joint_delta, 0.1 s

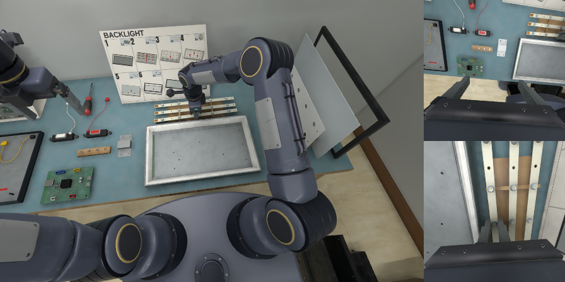R joints -14 67 7 72 -33 53 -51, 553 -14 31, 0 0 -100, 100 2 0, 15. L joints 2 3 -5 94 -20 81 -4, 388 340 334, 0 0 -100, 0 -100 0, 110. Torso joints 541. Base. Head -8 62. Camera 37 -8 736, 46 -7 -88, -15 -99 0

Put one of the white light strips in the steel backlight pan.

R492465506520507518503495 B500500500
